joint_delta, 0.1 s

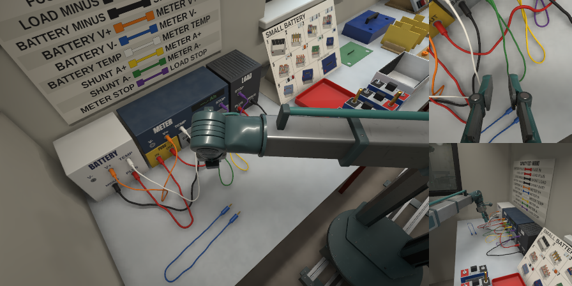R joints 41 94 137 137 -21 -91 82, 560 -548 147, -20 -31 -93, -84 55 0, 23. Torso joints 680. Base. Camera 753 -233 700, -33 -51 -80, -79 61 -6

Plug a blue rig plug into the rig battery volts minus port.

R467471510510502440721500 B500500500
